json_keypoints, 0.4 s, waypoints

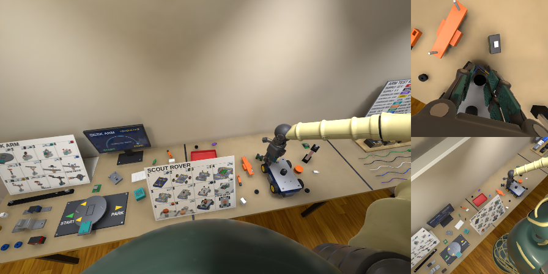R 605 -489 867, 0 0 -100, 38 -92 0, 31. Base. Camera 128 -15 1669, 66 -12 -74, -18 -98 0
{"arm": {"points": [604.3, -488.8, 986.7, 594.8, -465.1, 866.7, 614.3, -512.4, 866.7]}, "base": [0.0, 0.0, 0.000]}

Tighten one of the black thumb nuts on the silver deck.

{"arm": {"points": [604.4, -489.4, 986.2, 601.7, -472.5, 866.2, 607.6, -506.1, 866.2]}}
